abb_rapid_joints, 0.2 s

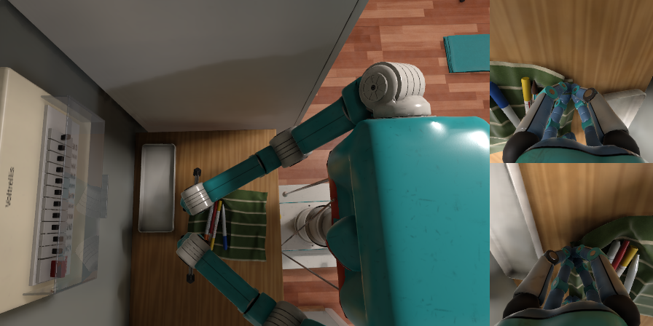R joints 31 -5 -17 67 0 -86 -102, 504 -103 34, 21 -2 -98, -62 77 -15, 1, tips 0 -7 126, 7 0 122, 0 8 122, -3 0 127. L joints 44 -2 -38 53 19 -78 -94, 515 32 35, 21 -1 -98, 73 66 15, 1, tips 0 6 125, 8 0 125, 0 -9 125, -8 0 126. Torso joints 559. Base. Camera 337 -31 1111, -1 -18 -98, -100 5 0
T_ROB_R: MoveAbsJ [30.8,-5.3,-17.5,67.5,-0.4,-85.9,-102.1], vmax, fine, tool0;
T_ROB_R: g_MoveTo 1.4;
T_ROB_R: Set_thumb [0.0,-7.2,125.6];
T_ROB_R: Set_index [6.8,0.0,121.8];
T_ROB_R: Set_middle [0.0,7.6,121.8];
T_ROB_R: Set_ring [-3.2,0.0,126.6];
T_ROB_L: MoveAbsJ [44.5,-2.4,-38.1,53.1,19.1,-77.8,-94.5], vmax, fine, tool0;
T_ROB_L: g_MoveTo 1.5;
T_ROB_L: Set_thumb [0.0,5.6,125.2];
T_ROB_L: Set_index [7.8,0.0,124.7];
T_ROB_L: Set_middle [0.0,-9.3,124.5];
T_ROB_L: Set_ring [-8.5,0.0,125.7];
Set_torso [559.3];
Set_base [0.0,0.0,0.0];

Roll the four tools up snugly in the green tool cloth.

T_ROB_R: MoveAbsJ [30.0,-5.1,-17.8,70.1,-0.5,-87.8,-102.1], vmax, fine, tool0;
T_ROB_R: g_MoveTo 0.0;
T_ROB_R: Set_thumb [0.0,4.8,119.6];
T_ROB_R: Set_index [-0.2,0.0,118.8];
T_ROB_R: Set_middle [0.0,0.6,118.9];
T_ROB_R: Set_ring [10.8,0.0,119.6];
T_ROB_L: MoveAbsJ [43.5,-1.6,-38.4,56.9,18.9,-80.3,-93.7], vmax, fine, tool0;
T_ROB_L: g_MoveTo 0.0;
T_ROB_L: Set_thumb [0.0,-3.3,120.7];
T_ROB_L: Set_index [-2.4,0.0,119.2];
T_ROB_L: Set_middle [0.0,1.1,119.1];
T_ROB_L: Set_ring [3.0,0.0,119.5];
Set_base [0.1,0.0,0.0];
